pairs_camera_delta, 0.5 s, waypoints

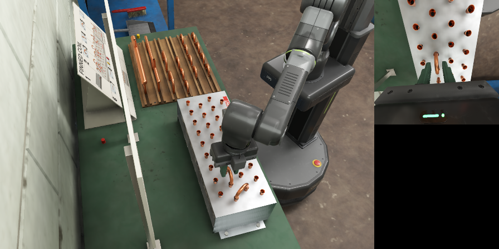R 117 128 885, -1 62 78, 97 -20 17, 26. Base. Camera 926, 1 -62 -78

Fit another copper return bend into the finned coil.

position x=-6 y=-35 z=-10 rotation rx=-0.1 ry=+0.2 rz=-0.1 | base forward=+0 left=+0 turn_left=+0.0
